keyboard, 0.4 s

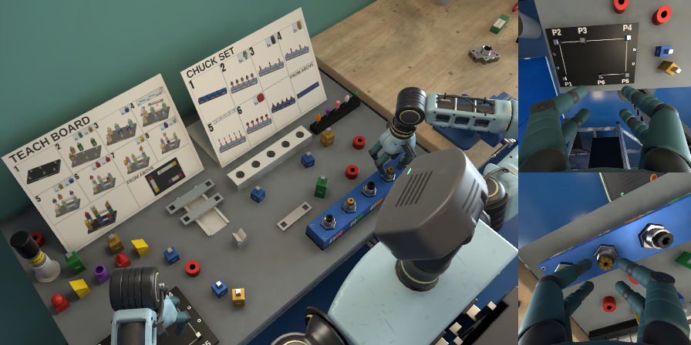R 350 1031 755, 0 100 0, -96 0 -29, 33, tips 18 -24 131, 19 25 131, -19 23 131, -19 -24 131. L -187 929 276, 0 100 0, 81 0 59, 44, tips 19 30 131, 19 -30 131, -19 -29 131, -19 30 131. Base. Camera 1119, 0 82 57, 100 0 0

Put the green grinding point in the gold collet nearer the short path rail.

R> a15 r37 w18 e1 x1 middle 0 1 0
